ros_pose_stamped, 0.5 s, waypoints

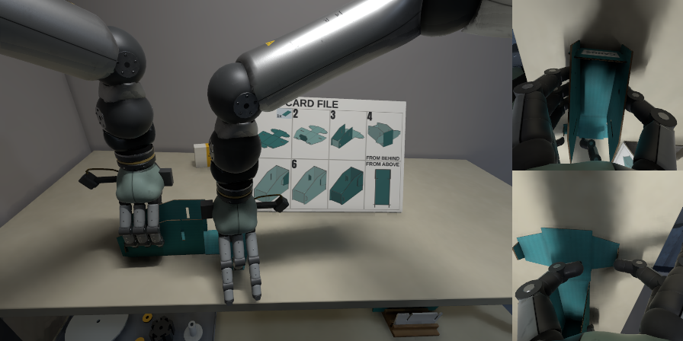R 464 67 26, 4 -1 -100, -100 8 -4, 37, tips 0 -27 129, 23 103 129, 0 28 132, -23 102 129. L 542 220 55, -1 0 -100, 98 -19 -1, 59, tips 0 38 144, 23 -38 147, 0 -38 147, -23 -39 147. Base. Camera 149 141 409, 81 -28 -52, -30 -95 6
right_pose: {position: {x: 0.4640, y: 0.0667, z: 0.0259}, orientation: {x: -0.679, y: 0.734, z: -0.016, w: 0.011}}
right_gripper: {position: 0.0372}
right_thumb: {thumb_x: 0.0000, thumb_y: -0.0273, thumb_z: 0.1292}
right_index: {index_x: 0.0230, index_y: 0.1030, index_z: 0.1286}
right_middle: {middle_x: 0.0000, middle_y: 0.0276, middle_z: 0.1316}
right_ring: {ring_x: -0.0230, ring_y: 0.1023, ring_z: 0.1294}
left_pose: {position: {x: 0.5423, y: 0.2197, z: 0.0549}, orientation: {x: -0.772, y: -0.636, z: 0.003, w: 0.001}}
left_gripper: {position: 0.0590}
left_thumb: {thumb_x: 0.0000, thumb_y: 0.0384, thumb_z: 0.1440}
left_index: {index_x: 0.0230, index_y: -0.0379, index_z: 0.1472}
left_middle: {middle_x: 0.0000, middle_y: -0.0383, middle_z: 0.1468}
left_ring: {ring_x: -0.0230, ring_y: -0.0389, ring_z: 0.1471}
base: {forward: 0.0000, left: 0.0000, turn_left: 0.000}

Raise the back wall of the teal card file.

right_pose: {position: {x: 0.4734, y: 0.0591, z: 0.0283}, orientation: {x: -0.796, y: 0.606, z: -0.009, w: 0.013}}
right_gripper: {position: 0.0356}
right_thumb: {thumb_x: 0.0000, thumb_y: -0.0272, thumb_z: 0.1293}
right_index: {index_x: 0.0230, index_y: 0.1029, index_z: 0.1287}
right_middle: {middle_x: 0.0000, middle_y: 0.0259, middle_z: 0.1308}
right_ring: {ring_x: -0.0230, ring_y: 0.1020, ring_z: 0.1297}
left_pose: {position: {x: 0.5411, y: 0.2202, z: 0.0509}, orientation: {x: -0.773, y: -0.635, z: 0.003, w: 0.001}}
left_gripper: {position: 0.0441}
left_thumb: {thumb_x: 0.0000, thumb_y: 0.0203, thumb_z: 0.1406}
left_index: {index_x: 0.0230, index_y: -0.0253, index_z: 0.1455}
left_middle: {middle_x: 0.0000, middle_y: -0.0270, middle_z: 0.1449}
left_ring: {ring_x: -0.0230, ring_y: -0.0319, ring_z: 0.1466}
base: {forward: 0.0001, left: -0.0002, turn_left: 0.000}
